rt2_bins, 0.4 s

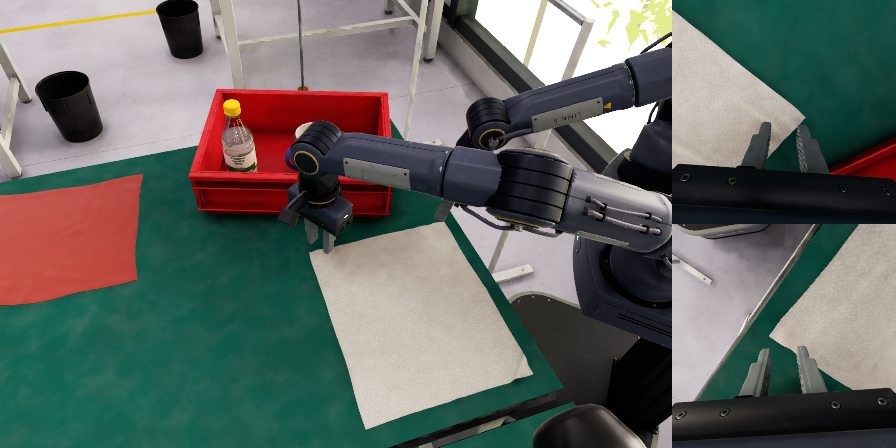R 442 185 54, 17 3 -99, 5 100 3, 28. L 620 378 60, -1 0 -100, 98 -20 -1, 28. Camera 323 910 791, 30 -60 -75, -89 -46 1

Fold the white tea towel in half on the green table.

0 129 128 124 123 133 135 191 138 126 119 128 128 150 190
